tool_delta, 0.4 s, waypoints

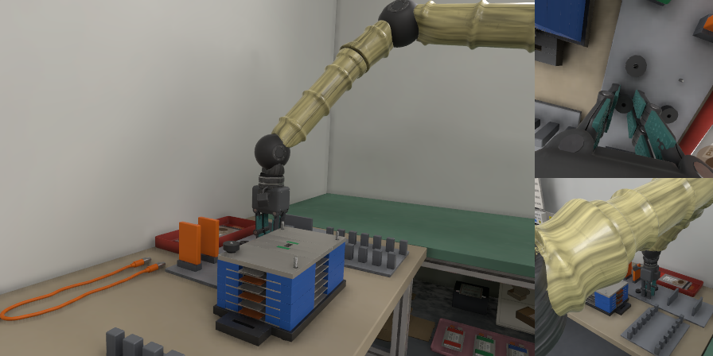R 14 278 873, 0 100 0, -84 0 54, 24. Base. Camera 1130, 0 13 99, 100 -3 0

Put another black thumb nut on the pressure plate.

R528434379500500456496 B500500500
